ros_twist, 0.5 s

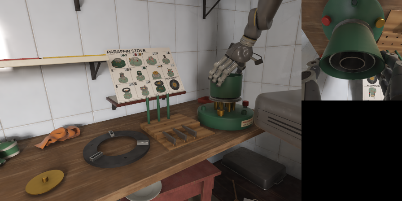R 547 -3 231, 46 18 -87, -35 94 1, 145, tips 0 -86 176, 30 80 178, 0 83 178, -30 79 178. Base. Camera -228 487 355, 96 -12 -25, -14 -99 -6

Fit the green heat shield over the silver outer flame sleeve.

twist: {linear: {x: -0.001, y: 0.000, z: -0.012}, angular: {x: 0.00, y: 0.00, z: 0.00}}
gripper: {position: 0.130}
thumb: {thumb_x: 0.000, thumb_y: 0.000, thumb_z: 0.000}
index: {index_x: 0.000, index_y: 0.000, index_z: 0.000}
middle: {middle_x: 0.000, middle_y: 0.000, middle_z: 0.000}
ring: {ring_x: 0.000, ring_y: 0.000, ring_z: 0.000}
cmd_vel: {linear: {x: 0.000, y: 0.000}, angular: {z: 0.000}}
